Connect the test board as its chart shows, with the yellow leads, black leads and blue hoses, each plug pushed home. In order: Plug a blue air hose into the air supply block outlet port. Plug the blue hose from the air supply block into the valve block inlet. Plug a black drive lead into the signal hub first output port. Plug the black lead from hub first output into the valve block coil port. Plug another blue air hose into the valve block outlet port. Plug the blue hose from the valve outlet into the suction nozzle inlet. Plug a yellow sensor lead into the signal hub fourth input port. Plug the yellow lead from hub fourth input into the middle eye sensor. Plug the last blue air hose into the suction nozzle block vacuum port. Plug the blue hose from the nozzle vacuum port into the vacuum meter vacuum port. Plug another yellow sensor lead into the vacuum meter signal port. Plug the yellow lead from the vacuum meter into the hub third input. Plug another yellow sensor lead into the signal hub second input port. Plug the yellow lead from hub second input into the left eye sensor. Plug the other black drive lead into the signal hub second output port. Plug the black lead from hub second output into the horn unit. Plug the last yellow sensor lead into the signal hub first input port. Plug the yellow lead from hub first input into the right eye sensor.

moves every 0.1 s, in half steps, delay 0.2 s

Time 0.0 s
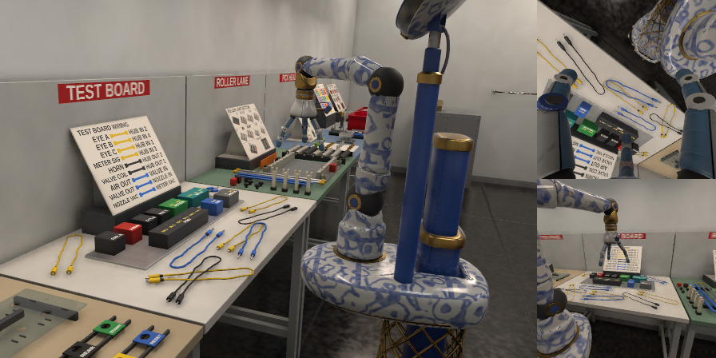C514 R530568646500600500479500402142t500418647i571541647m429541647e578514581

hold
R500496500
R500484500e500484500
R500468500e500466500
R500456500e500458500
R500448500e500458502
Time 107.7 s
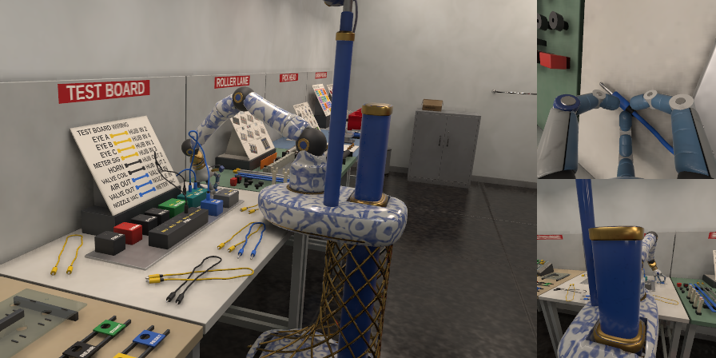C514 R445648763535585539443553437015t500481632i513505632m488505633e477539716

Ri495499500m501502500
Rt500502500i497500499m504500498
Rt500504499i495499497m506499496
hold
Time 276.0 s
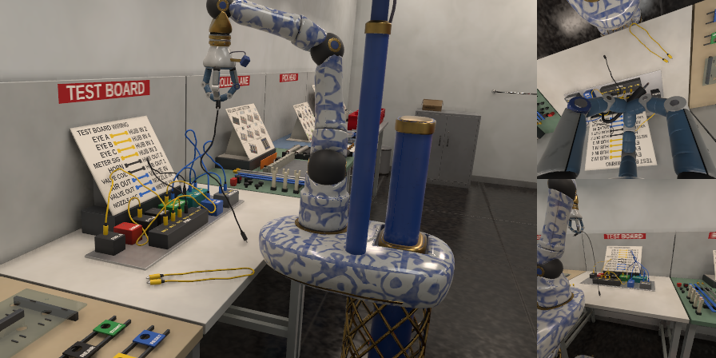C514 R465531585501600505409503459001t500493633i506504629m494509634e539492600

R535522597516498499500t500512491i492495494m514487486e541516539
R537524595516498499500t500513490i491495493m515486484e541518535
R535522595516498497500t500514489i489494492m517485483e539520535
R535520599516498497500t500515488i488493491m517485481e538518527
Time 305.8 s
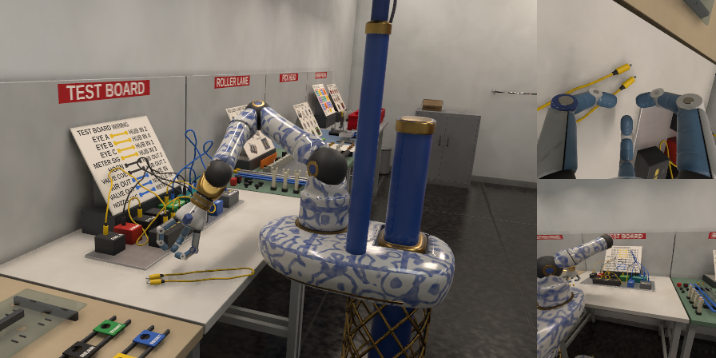C514 R435635548453585477424474559026t500479633i518510633m481511633e489548634

R481542491t500499500i501501500m500501500
R485530493t500499500m499501500
R488526495
R492524495
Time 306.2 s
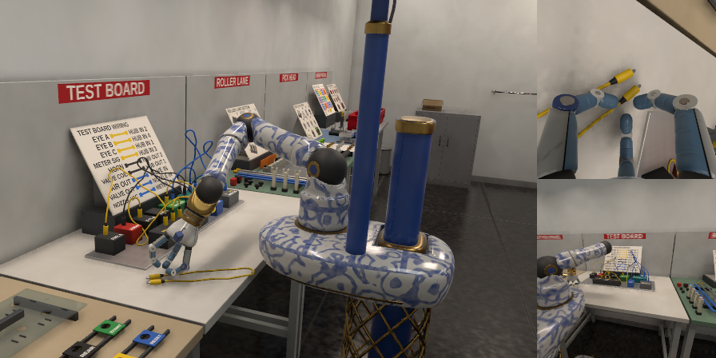C514 R430644546453585477424474559025t500479633i517510633m482510632e483556632

R494518498
R494514498
hold
Rt500503501i497498500m502498501
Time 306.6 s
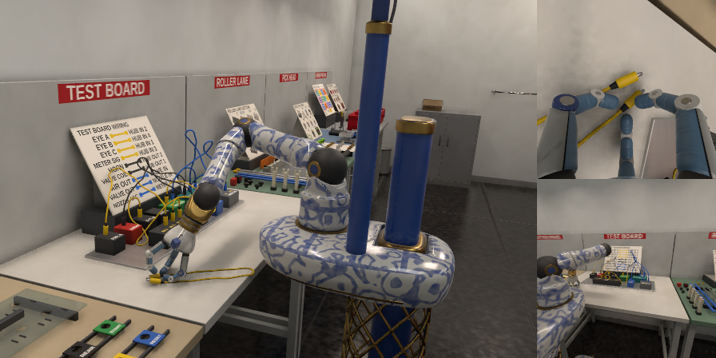C514 R430648546454585476423475559025t500480632i518511633m482511632e482559631

R494510500t500505501i495497500m503497501
hold
Rt500504501i499500499m504497500
R496510502502500502500t500503501m504497500
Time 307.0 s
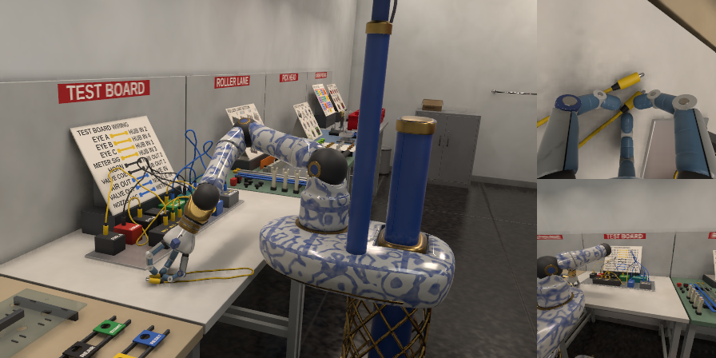C514 R429648545454585476423475559018t500484632i516509633m485509633e482559631

R496510502t500503501m505497500
Rt500504501m500499500
Rt500504501m499500500
Rt500504501i500500501
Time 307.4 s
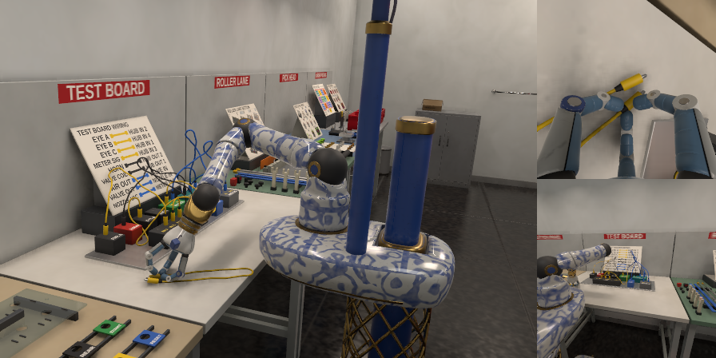C514 R429648545454585476423475559013t500488632i516509632m489507633e482559631

Rt500501499i497498499m504497498
Rt500502498i495497498m506496497
hold
Ri495497498
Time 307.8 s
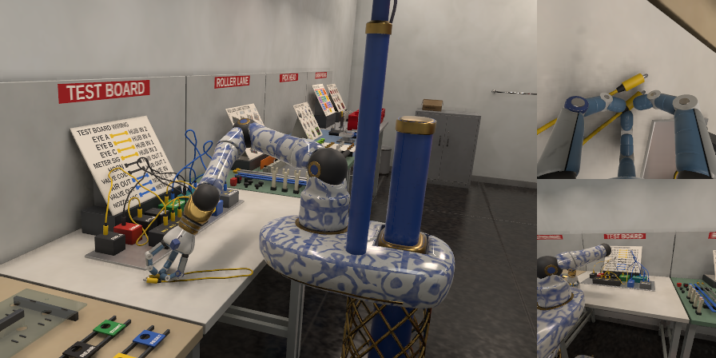C514 R429648545454585476423475559011t500490632i516509632m489507632e482560631

hold
hold
hold
hold
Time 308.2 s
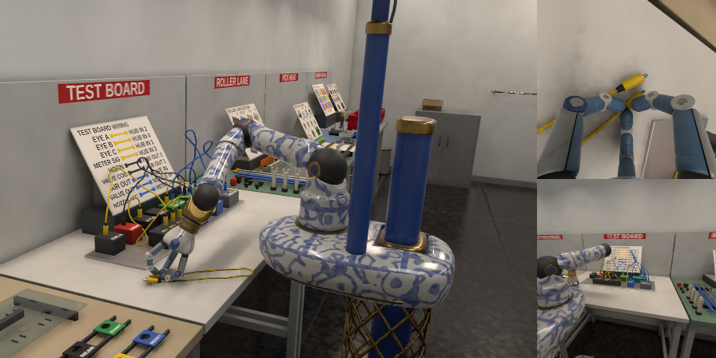C514 R429648545454585476423475559009t500489632i513508630m490506632e482560631

R496500502
R496492504
R496474502
R498458500t500504498i497499499m506496496
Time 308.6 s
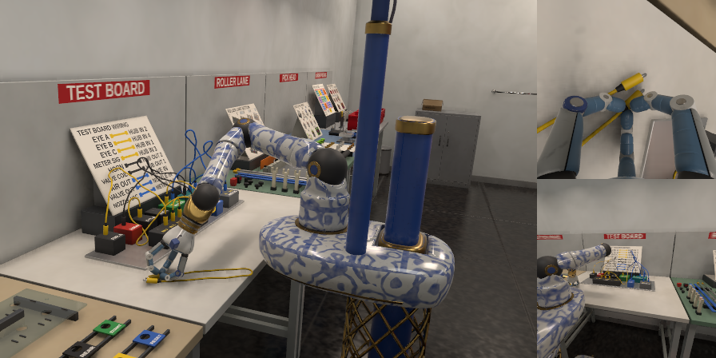C514 R429647546454585477424475559008t500489632i512507630m490506632e482559631

R500454500t500505497i497498498m507495495
R500456500i496498498
R498474500t500506496i496498498m508494494
R500492500t500507496i496498498m509494493
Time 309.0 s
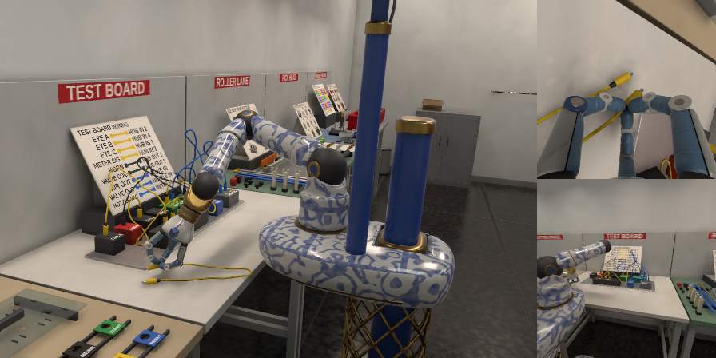C514 R428638546453585477424474559006t500490632i510506629m491506633e484551631

Rt500507495i496498498m510493492
Rt500508495i496498498m510493492
R500500500t500508495i496498499m511491492
R498496504502500498500t500509494i496498498m512491490
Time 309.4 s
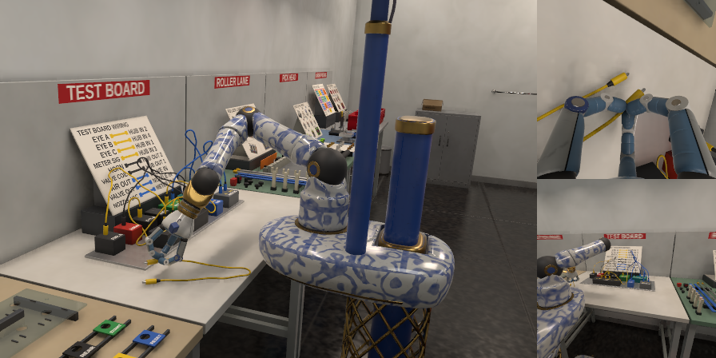C514 R428637546453585477424474559003t500491632i507504627m492507633e484550631

R492472519509498487500
R487444535514496477500t500510493i495497497m513490489e516424477
R485434539516494471500t500511493i494496496m514489488e516436479
R485436539518492469500t500511492m514488487e506460480
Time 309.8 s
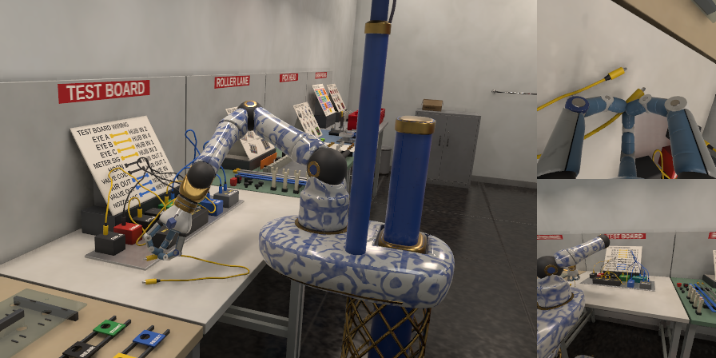C514 R427631550461590482421477556002t500491632i506504628m492508633e486541628

R485438537516492469500t500512492i493495495m515488486e495478482
R485440539517492467500t500512491i492495494m516487485e488486479
R487450541518492469500t500513491i491495494e480492472
R489460541520490471500t500513490i490494493m517487484
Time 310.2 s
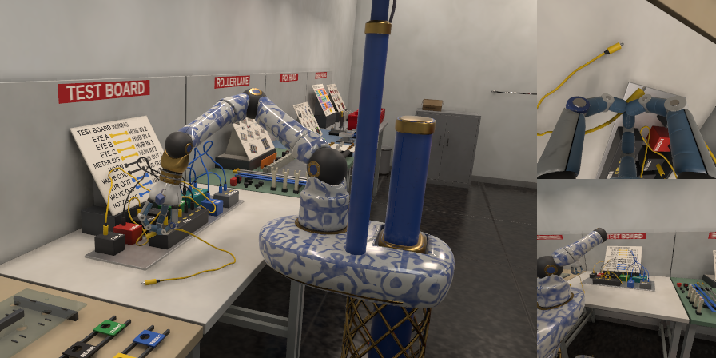C514 R425617559484598492414490550001t500492633i506504628m493508633e486534625

R493472546522486474500t500514489i490494492m518486483
R498484546522484476500
R502494546522484476500i489494492
R502500546522484476500e476510476
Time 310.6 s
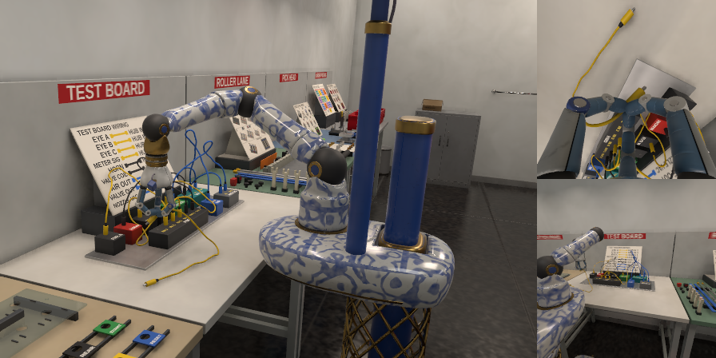C514 R424611568502600504409500541001t500492633i506504628m493508634e483533620

R502500546522482476500e476514476
R502500548522482476500e476512474
R500500546524484476500t500515489
R497502544524484476500e473506462
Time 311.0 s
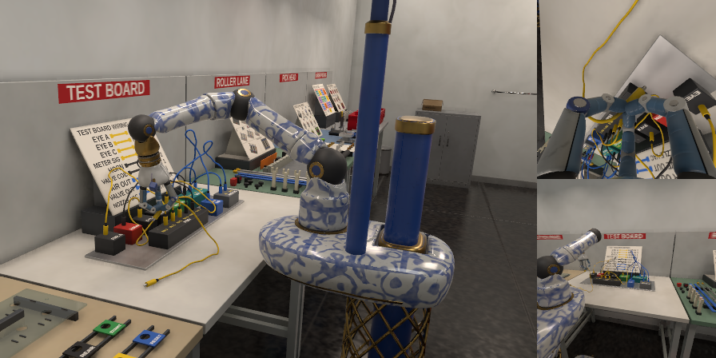C514 R425611581520595522405513529001t500492633i506504628m493508634e477536614

R491502541524486478500e474500452
R487500541526486478500i489493491m518485482e472500444
R485502539528486480500e472508446
R483508537525488482500e472514448
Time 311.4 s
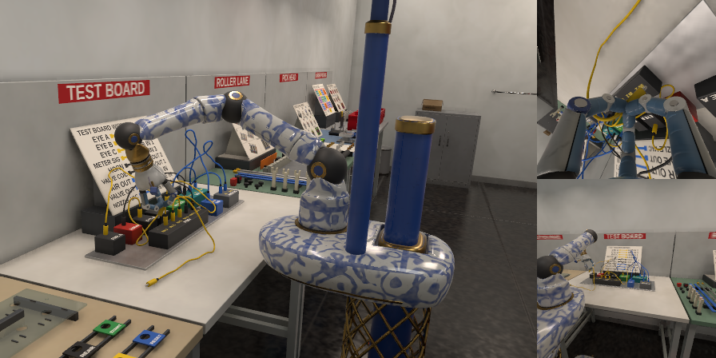C514 R424611591533585540406526522001t500493633i506504629m493508634e471537604

R483518533521490486500e473518454
R486528529517492489500e479518460
R488536525513496493500e482522469
R491538519508498495500
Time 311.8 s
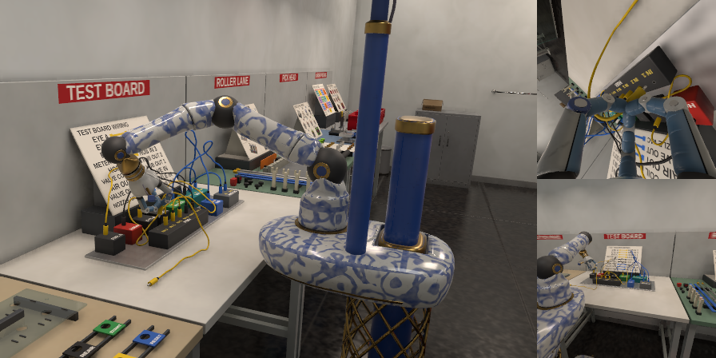C514 R421613598539575554408533520001t500492634i506504629m493508634e467539597

R493530512
R497520508502498500500t500514490i490494493m517486484
R500508504t500511492i493496495m514488487
R500502502
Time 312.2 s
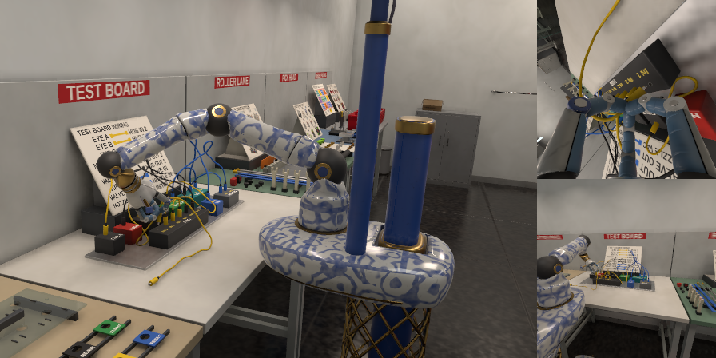C514 R420621602540571558409536520001t500492634i506504629m494508634e464545592

Rt500512491m514487486
hold
R500500500i493495494
R498508502
R496516504
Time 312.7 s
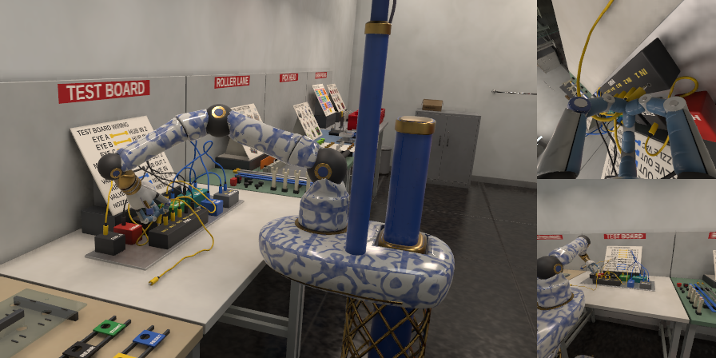C514 R419621602540571558409535520001t500492634i506504629m493508635e463545592

R497514508
R499510510
R499506512
R499506510
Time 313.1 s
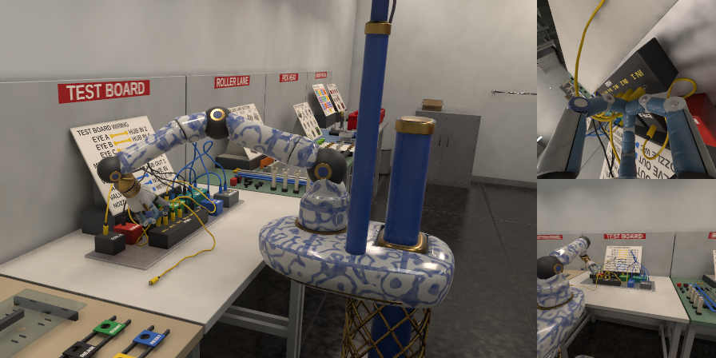C514 R419624603540570558409536520001t500492634i506504629m494508635e463547593

R499506508
R500506504
R498504496494498506500
R499502488485498509500t500513490i491495493m516486484
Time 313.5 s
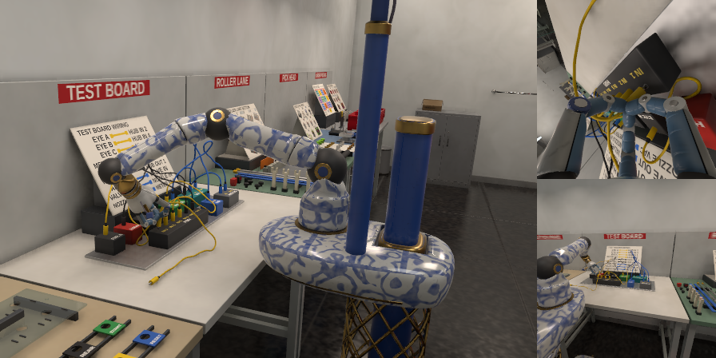C514 R419625605540571558409536520001t500492634i506504629m494508635e463548593

R497500484483500511500t500514489i489494492m518486483
R495500482483500511500t500516488i488493490m519485481
hold
R500502494496500502500m520485480
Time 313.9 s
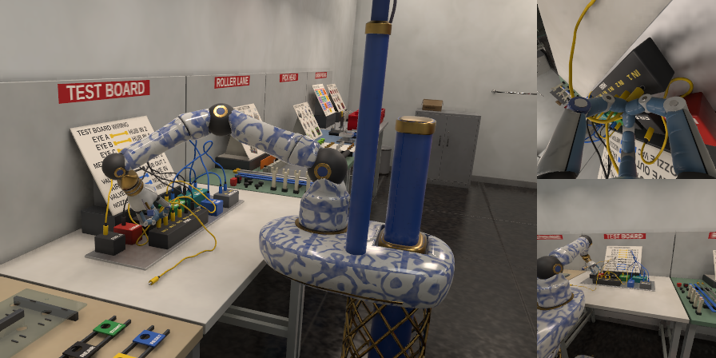C514 R418625603535578552406531516001t500492634i506504629m493508635e466543597

hold
hold
hold
R498508498490500505500
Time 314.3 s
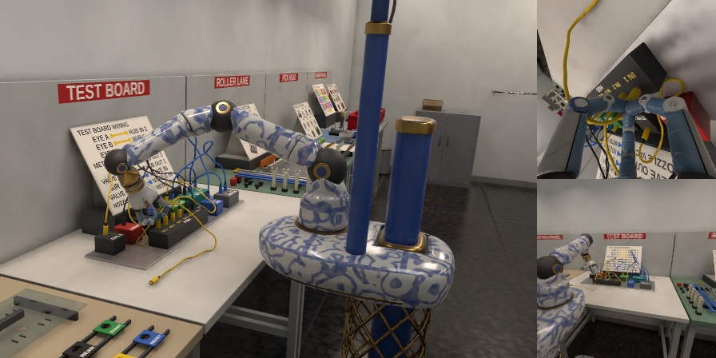C514 R418625602533580550406530515001t500492634i506504630m493508635e466543598

R498512498483500509500
R500516498487500509500
R500520498492500505500
R498520496
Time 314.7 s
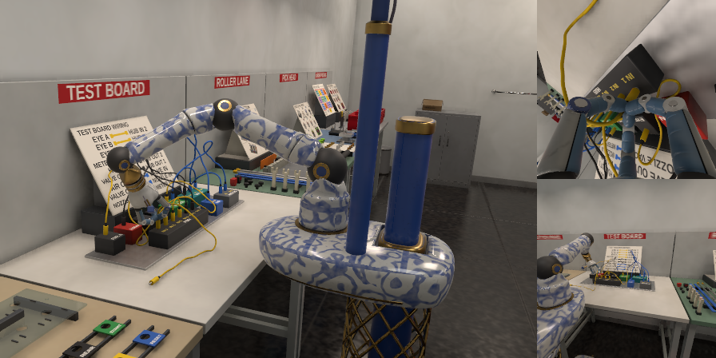C514 R418626602530585544405527513001t500492634i506504630m493508635e468541601

R498524498
R498524498
hold
hold
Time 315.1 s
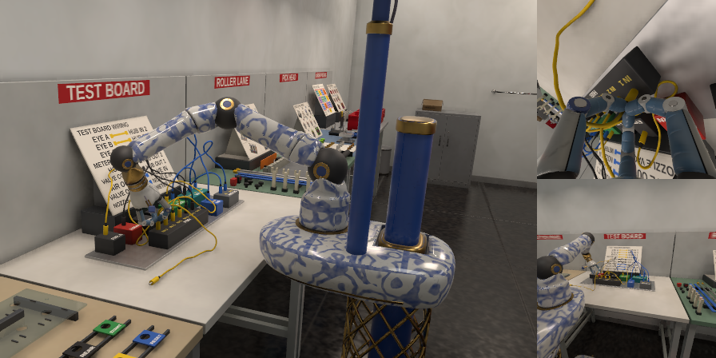C514 R418627601528586543404525513001t500491634i505503628m492508635e468541602

R500512500e501508510
R500506500i490494492
R498504500t500513490i493496495m516488485
R498502500t500505495i499500501m507493493
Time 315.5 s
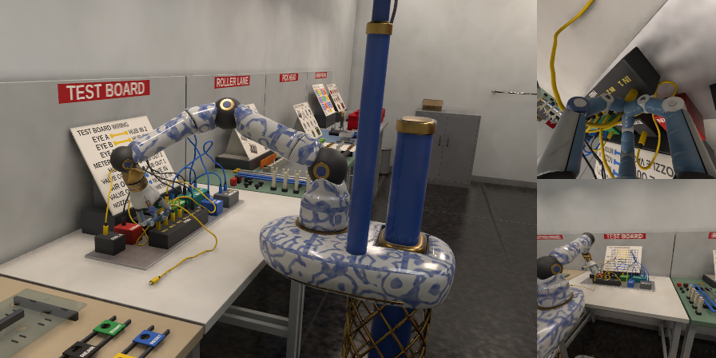C514 R418627601528586543404525513000t500491634i504502628m492507635e468541602

Rt500494498i509505505m495500497
Rt500489499i513508505m491502497
Rt500488499m490503497
Rt500492500i507504502m492503500
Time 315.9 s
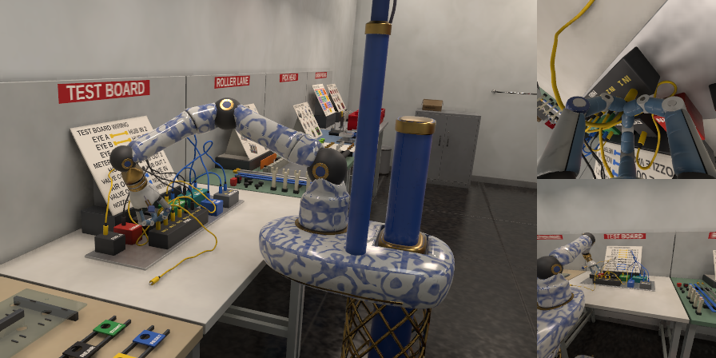C514 R417627601528586542404525513002t500490634i505502629m492507634e468541602

Rt500498499m497501500
R500498498t500499500i502501500m498501501
R500492496t500497500i505503500m497503501
R498484496i504503500
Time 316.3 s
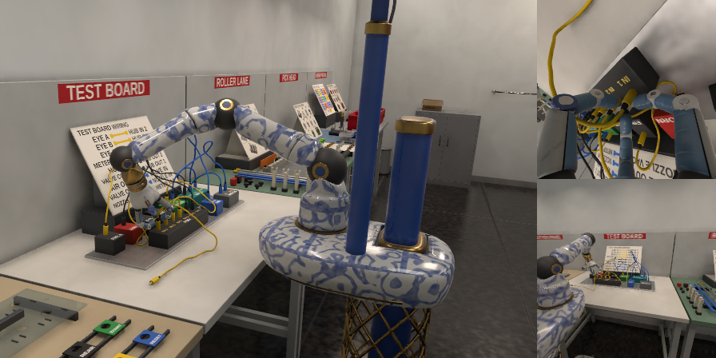C514 R417628601528586542404525513024t500479632i517509633m482510632e468541602

R495466492
R493448487498500500500
R492438479496500502500t500496500i504502500m496502500
R492440473492498503500t500498500i502501500m498501500
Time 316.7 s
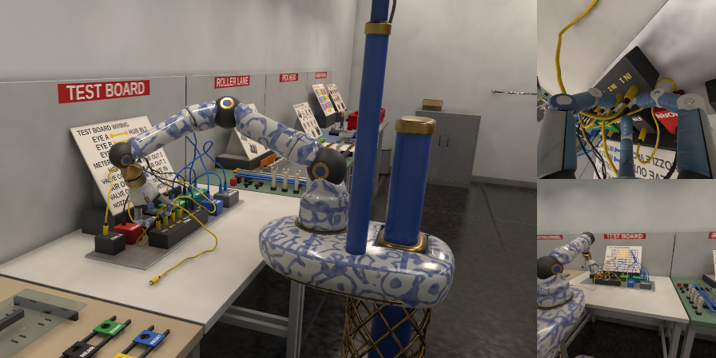C514 R416622600528586542404525512032t500476633i521512633m480512633e469538601

R501464466486498505500t500496500i503502500m497502500e515478509
R509490461477496508500t500499500i501501500m499500500e520482526
R515506457471496512500t500499500i501501500m499500500e527480536
R521516456469496514500e531482542
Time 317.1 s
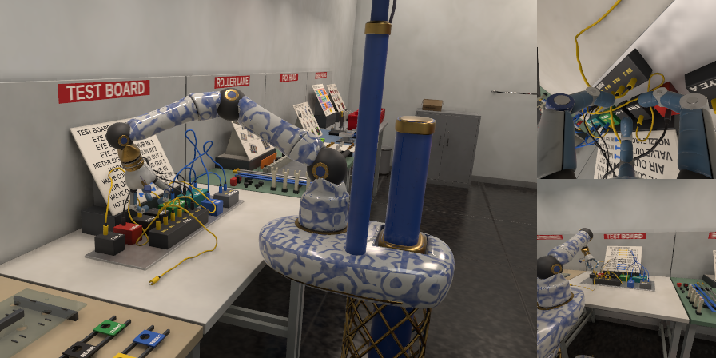C514 R416612593524591534403523509038t500473633i523514633m477514633e473532602

R523520456469494514500e533486545
R522520454467494514500i500499500e533492547
R522520454467494514500
R522520454467494516500
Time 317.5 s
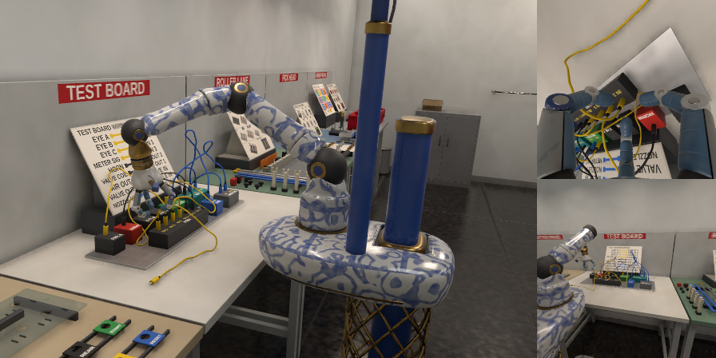C514 R420616582514598514401514500039t500472633i524514633m476514633e480529611

R522520454467496516500
R524520454469496516500t500501500i499500500m501500500
R524524454469494516500
R524526454467494516500e526528550
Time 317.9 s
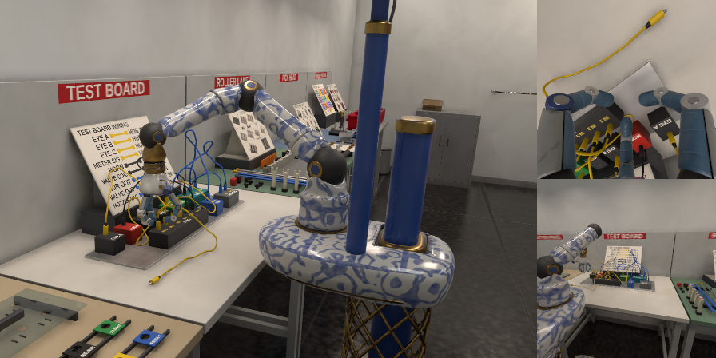C514 R424620571502600491400501494039t500472633i524513633m476514633e486529620

R521524456467494518500e526534550
R521522456469494518500e525534546
R523520456471494518500e521536542
R521520459473496516500m500499500
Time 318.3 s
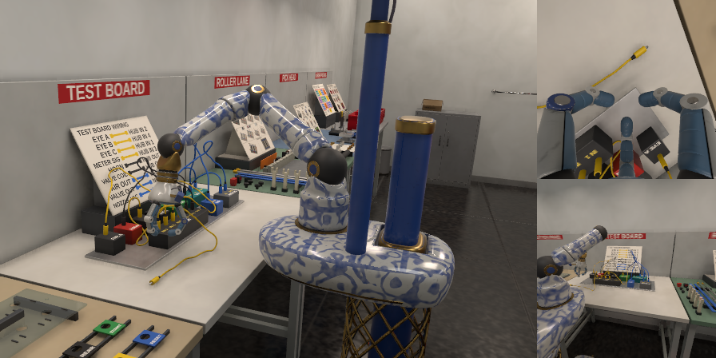C514 R429625560490594469401487491037t500473633i523513633m477514633e492534630

R516516471479496512500t500501500
R511512481485498509500
R507506490
Rm501500500
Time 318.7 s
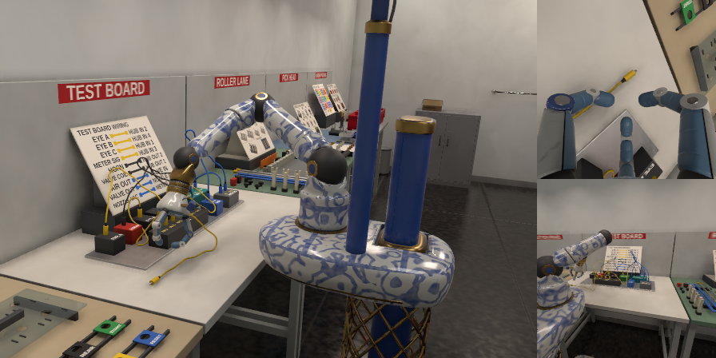C514 R432629552482586453404475491037t500474633i523513633m477513633e495540635

R500500500498498500500
hold
R500500500500500500500
hold
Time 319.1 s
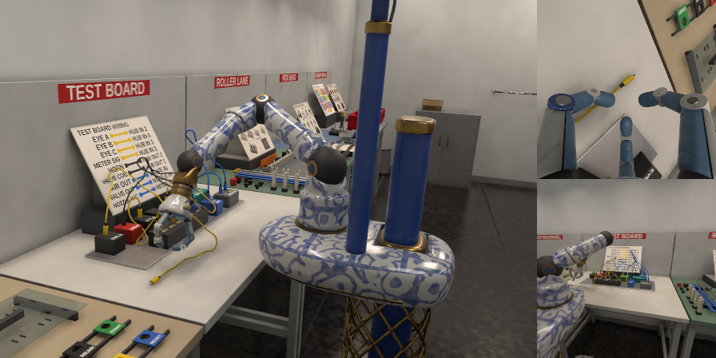C514 R433629551481585451404474491036t500474633i523513633m478513633e495541636

hold
R495526490t500502500i497498500m503499500
R492552477t500505500i495497500m504497500
R488558471m504497500
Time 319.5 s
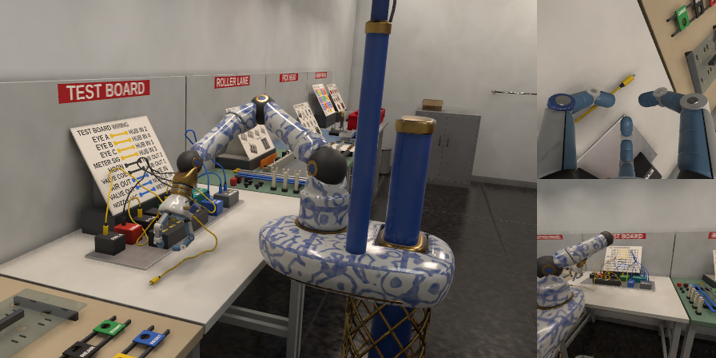C514 R433630551481585451404473491036t500474633i523513633m478513633e493541635

R490552471t500500499i498499499m502499499e460522473
R494542477t500504498i493496496m507496496
R495532484t500499500i498499499m501499499
R497528488t500504499i493496497m506496497
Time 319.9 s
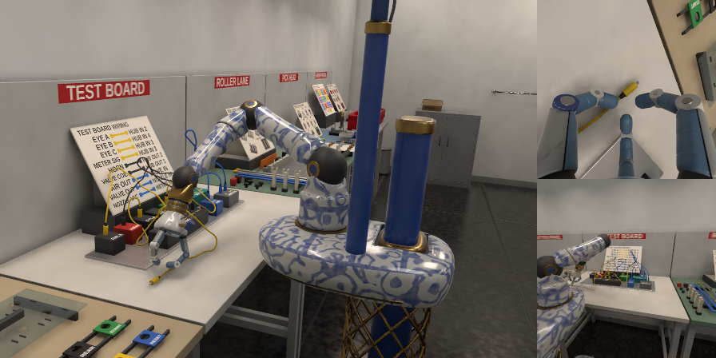C514 R430642544481585451404474491027t500478632i518511632m482510632e484546629

R497526492t500500501i502501502m497502502
R496518496t500500501
R498514500
Rt500498502
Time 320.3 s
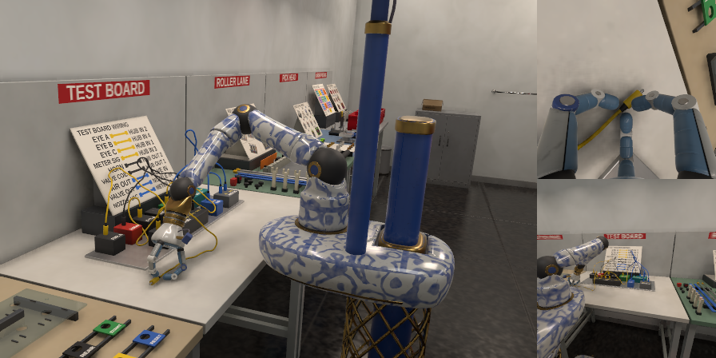C514 R429648542481585451404474491019t500481631i515508631m485508631e481548627

Rt500501502i498499500m500499501
Rt500504502i496498500m502498501
Ri500500501
Rt500504501m503497501
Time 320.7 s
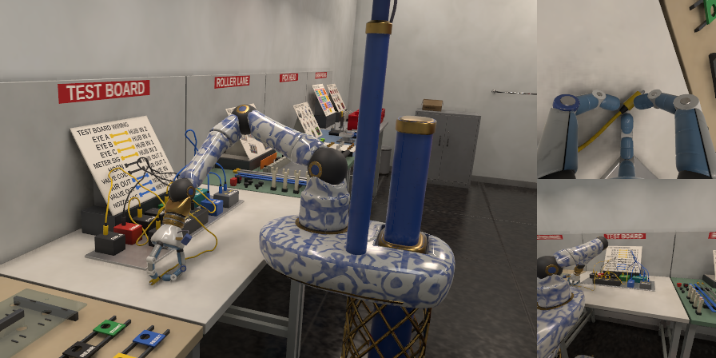C514 R430648542482585451404475491021t500482631i517510633m485510632e481548626

Rt500504500i501500500m503497500
Rt500504500m503497500
Rm503497500
Rt500503501m503497501
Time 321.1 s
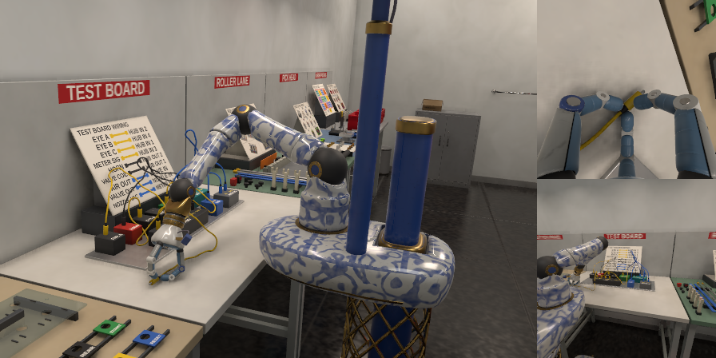C514 R429648542481585451404474491016t500487632i517510632m488508632e481548626

Rt500501500i497499499m501498499
R498502498t500501499i495498498m502497497
R498492498i495497498
R498476498
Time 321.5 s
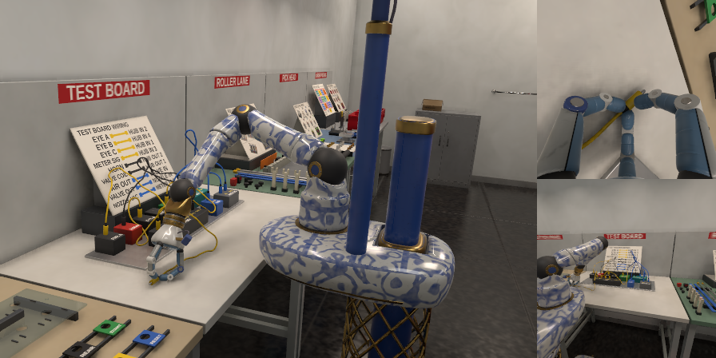C514 R429648542481585451404474492012t500489632i517510632m490507632e481548626

R502458500t500503498i497498499m503497498
R502454500m504496497e517484511
R500458500t500504498i497498499m505496497
R500474500t500505497i497498498m506496496
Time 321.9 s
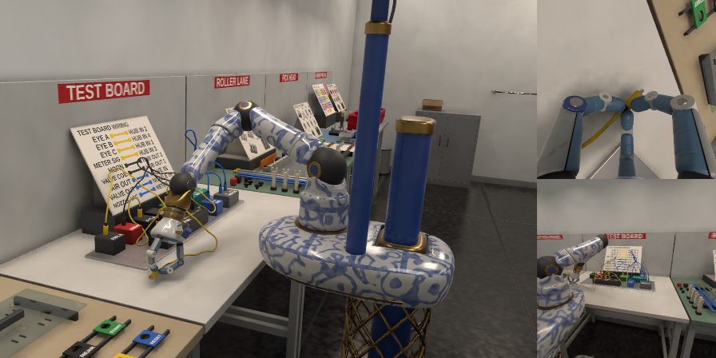C514 R429641542481585451404473491009t500489632i512507630m490507631e483544627

R500492500i496498498m507495495
Rt500506497i496498498m508494495
Rt500507496i496498498m508494494
R502496504502498500500i496498498m509493493
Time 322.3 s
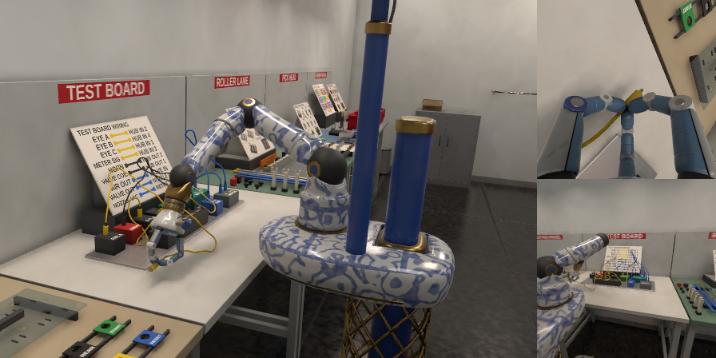C514 R429637542481585451404474491006t500490632i510506629m491507632e485543628

R513474535510490501500t500508495i496497498m510492492
R527454570520482504500
R531446587526478504500t500509494i496498498m511491491e560460529
R530446586526476502500t500510494i495497498m512490490e558464525
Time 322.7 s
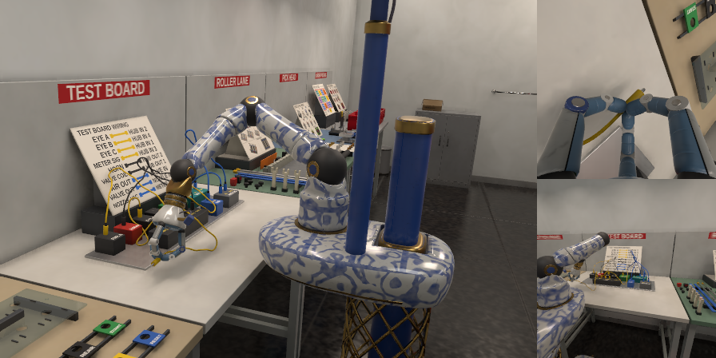C514 R431634547483587455405473485003t500491632i507504627m492508632e487541629

R530446586526474498500t500510493i495497497m513489489e555466518
R531448589526474498500t500511493i494496497m514489488e555466514
R531450587526474498500t500512492i493496495m515488487e553468510
R530450585526474496500i493495495m515488486e548470506
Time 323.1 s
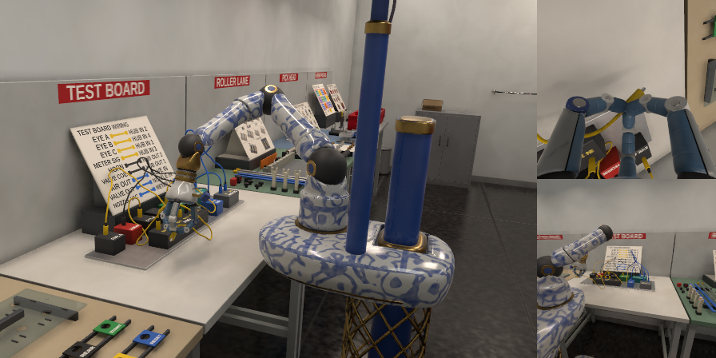C514 R439620570489595472411478460002t500492632i506504628m493508633e504530636

R528450584524474496500t500513491i492495494m516487485e546470502
R528450586525474494500t500513490i491494493m517486484e546472500
R523454588525474494500e540476499
R516458585524474496500t500514489i490494492m517485483e534480499
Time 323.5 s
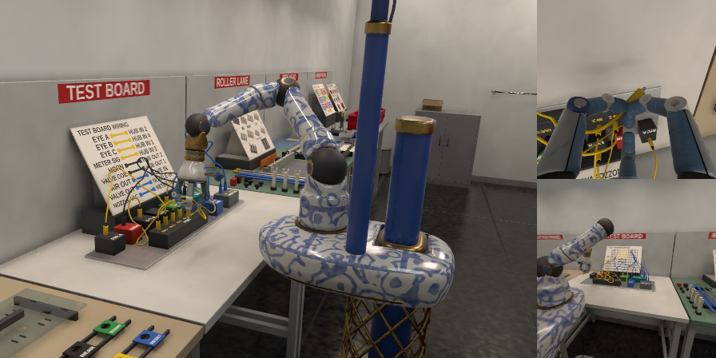C514 R446609590495599488421489440001t500492633i506504628m493508634e515524637

R504464583526474500500e524482496
R490470579526474504500
R474478574525476508500
R462484571527476510500
